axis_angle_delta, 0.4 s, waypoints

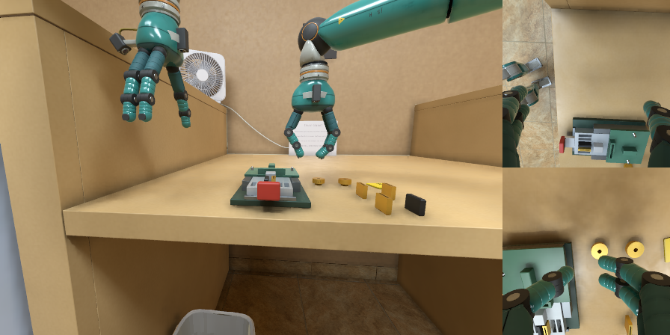R 576 -299 936, 0 0 -100, -43 -90 0, 27, tips 0 -23 145, 12 22 147, -12 22 147. L 561 -4 1001, 0 0 -100, 90 -43 0, 126, tips 0 75 145, 12 -74 147, -12 -74 147. Head -18 8. Camera 183 -29 964, 94 -31 -14, -31 -95 0

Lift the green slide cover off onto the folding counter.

right position: 1.1 6.7 0.4; gripper: 2.2; thumb: 0.0 0.3 0.0; index: 0.0 -0.3 -0.1; middle: 0.0 -0.3 -0.1
left position: 0.0 0.0 0.0
